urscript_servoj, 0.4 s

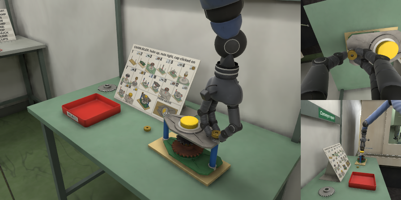R joints 30 132 -80 114 -39 18 47, 154 -873 157, 0 0 -100, 79 61 0, 17, tips 0 -20 176, 15 21 178, -15 19 178. Torso joints 703. Base. Camera -477 -731 562, 90 8 -44, 9 -100 0
servoj([0.5175, 2.3103, -1.3902, 1.9944, -0.6836, 0.3110, 0.8208])
rq_move(227)
set_thumb([0.000, -0.020, 0.176])
set_index([0.015, 0.021, 0.178])
set_middle([-0.015, 0.019, 0.178])
set_torso([0.703])
set_base([0.000, 0.000, 0.0000])

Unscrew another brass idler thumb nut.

servoj([0.3893, 2.3253, -1.3766, 1.9966, -0.5630, 0.3380, 0.0551])
rq_move(251)
set_thumb([0.000, 0.000, 0.168])
set_index([0.015, 0.005, 0.172])
set_middle([-0.015, 0.004, 0.172])
set_base([0.000, 0.000, -0.0002])
